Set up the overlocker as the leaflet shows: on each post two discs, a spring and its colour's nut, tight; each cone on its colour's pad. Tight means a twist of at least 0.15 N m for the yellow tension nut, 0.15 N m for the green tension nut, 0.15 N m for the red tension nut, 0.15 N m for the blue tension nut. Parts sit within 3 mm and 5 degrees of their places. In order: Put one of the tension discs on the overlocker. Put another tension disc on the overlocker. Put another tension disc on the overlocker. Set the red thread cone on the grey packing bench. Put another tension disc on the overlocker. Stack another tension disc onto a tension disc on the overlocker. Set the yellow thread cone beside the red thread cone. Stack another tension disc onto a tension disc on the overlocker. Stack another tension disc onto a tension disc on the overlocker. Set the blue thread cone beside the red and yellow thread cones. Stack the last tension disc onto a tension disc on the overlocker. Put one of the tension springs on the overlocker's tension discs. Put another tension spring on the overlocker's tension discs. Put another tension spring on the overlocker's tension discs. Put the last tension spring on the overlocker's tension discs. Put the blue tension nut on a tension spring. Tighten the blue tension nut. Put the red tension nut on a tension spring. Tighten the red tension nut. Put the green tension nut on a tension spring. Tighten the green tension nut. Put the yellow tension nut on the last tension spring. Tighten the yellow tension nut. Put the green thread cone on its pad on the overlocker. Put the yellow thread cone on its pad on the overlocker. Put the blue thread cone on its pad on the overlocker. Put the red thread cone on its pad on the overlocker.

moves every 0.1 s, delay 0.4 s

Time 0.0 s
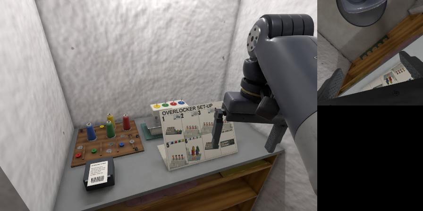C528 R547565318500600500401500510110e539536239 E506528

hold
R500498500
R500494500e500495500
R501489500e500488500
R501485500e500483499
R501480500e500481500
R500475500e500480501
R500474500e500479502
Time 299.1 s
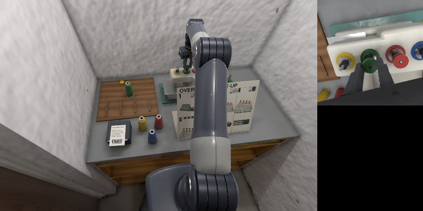C554 R539651426500600500597500526026e536570344 E493554

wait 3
R500501499500493500514
R499503499500484500510
R499504499500469500500
R499504499500455500500
R499504499500448500500
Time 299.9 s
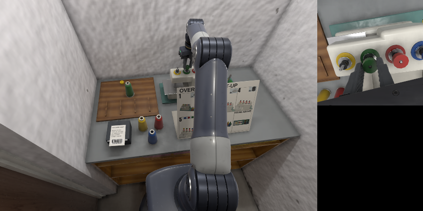C554 R539651426500600501597500526026e536570344 E493554

R500501499500448500500
R501498499500448500500
R501498499500448500500
R500499499500448500500
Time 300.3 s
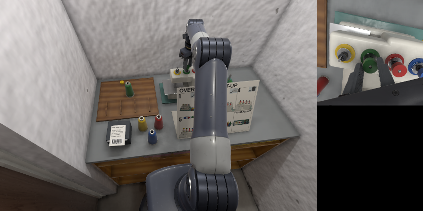C554 R539652426500600500576500566033e536571344 E493554

R500499498500448500500
R500499498500448500500
R500499499500449500500
R500499500500448500500
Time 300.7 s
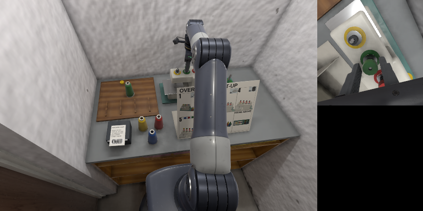C554 R539652426500600500506500600036e536571344 E493554

R500499499500447500500
R500500499500448500500
R500500499500449500500
R500499499500448500500
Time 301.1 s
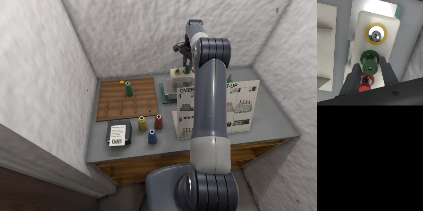C554 R539652426500600500433500575036e536571344 E493554

R500499499500448500500
R500499499500448500500
R500499499500447500500
R500499499500447500500
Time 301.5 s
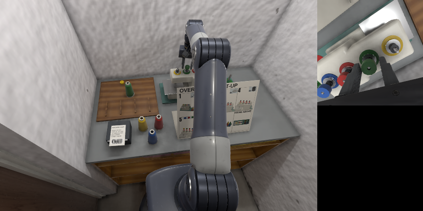C554 R539652426500600500400500505036e536571344 E493554

R500499499500448500500
R501500499500449500500
R501499499500448500500
R500499499500448500500
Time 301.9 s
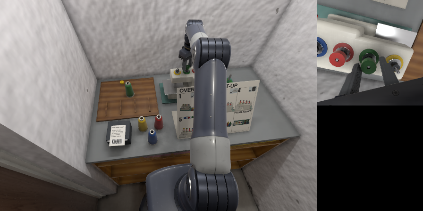C554 R539652426500600500427500431036e536571344 E493554

R500499499500447500500
R500499499500448500500
R500499499500448500500
R500499499500449500500
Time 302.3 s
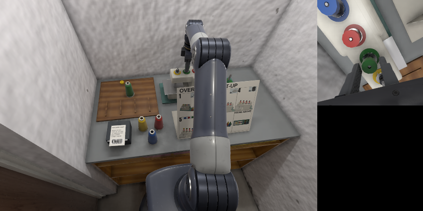C554 R539652426500600500497500400036e536571344 E493554

R501500499500452500477
R501500499500472500500
R500500499500496500500
R498499499501524501500
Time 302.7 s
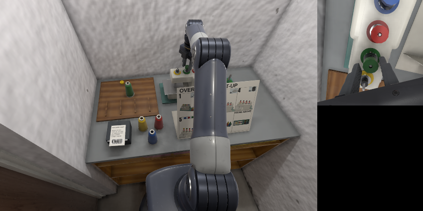C554 R539652426500600500570500428036e536571344 E493554

R498499499501544501500
R498499499500552500500
R498499499500554500500
R498499499500554501500
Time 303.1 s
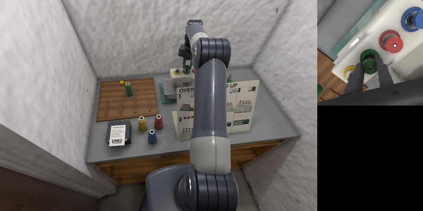C554 R539652426501600500593499463025e536571344 E493554

R498499499500554501500
R498499499500553500500
R498499499500554500500
R498499499501555500500
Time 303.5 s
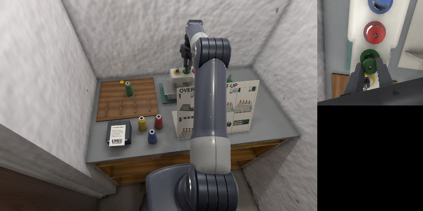C554 R539652426501600500546500411025e536571344 E493554

R498499499501555500500
R498499499500555500500
R498499499500554500500
R498499499501553500500
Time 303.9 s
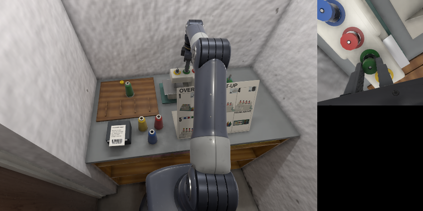C554 R539652426501600499468500405025e536571344 E493554

R498499499501554500500
R498499499501554500500
R498499499501554500500
R498499499500554500500
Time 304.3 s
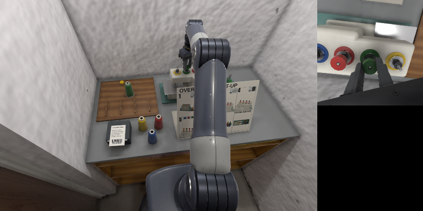C554 R539652426500600499409500458025e536571344 E493554

R498499499500555500500
R498499499501554500500
R498499499500554500500
R498499499500555500500
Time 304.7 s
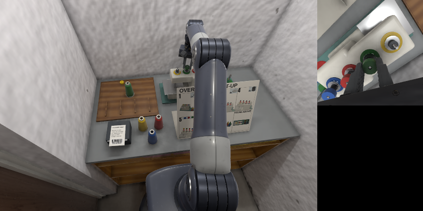C554 R539652426500600500407500536025e536571344 E493554

R498499499500555500500
R498499499500554500500
R498499499500554500500
R498499499500555500500
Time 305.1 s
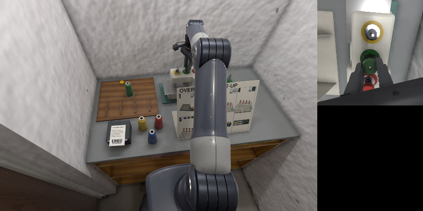C554 R539652426500600500462500592025e536571344 E493554

R498499499500555500500
R498499499500554500500
R498499499500550500500
R498499499500532500500
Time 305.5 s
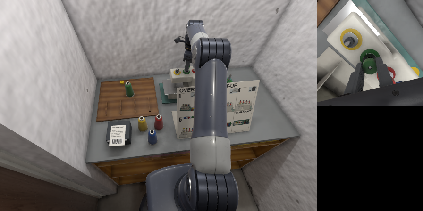C554 R539652426500600500540500592025e536571344 E493554

hold
hold
hold
R500499499500500500500
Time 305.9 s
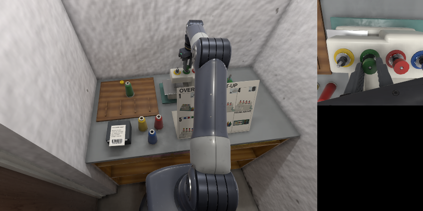C554 R539652426500600500593500536025e536571344 E493554

hold
hold
hold
R499499499500494501515
R498500499500485501512
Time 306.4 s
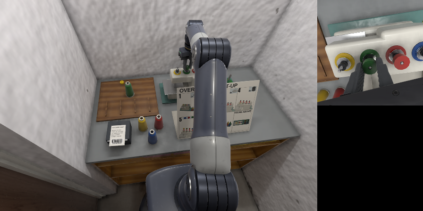C554 R539652426501600500596499527025e536571344 E493554

R498500500500470501500
R499499500500457501500
R501499499500451500500
R501499498500449500500
R500499499500449500500
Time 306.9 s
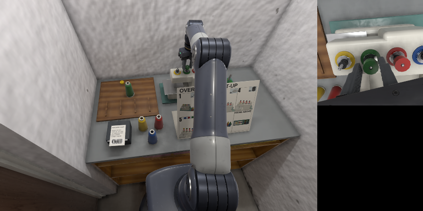C554 R539652426500600500593500537037e536571344 E493554

R500499499500449500500
R500500499500448500500
R500499499500449500500
R500499499500449500500
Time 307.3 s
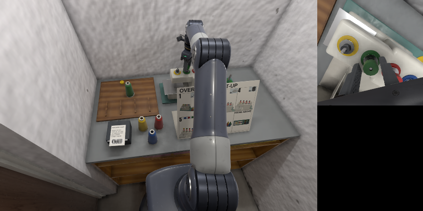C554 R539652426500600500537500593037e536571344 E493554

R500499499500449500500
R501499499500450500500
R501499499500448500500
R500499499500449500500
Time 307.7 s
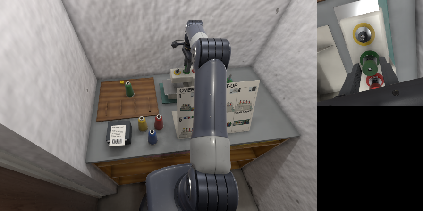C554 R539652426500600500471500596037e536571344 E493554

R500500498500449500500
R500500498500449500500
R500499499500450500500
R500498499500449500500
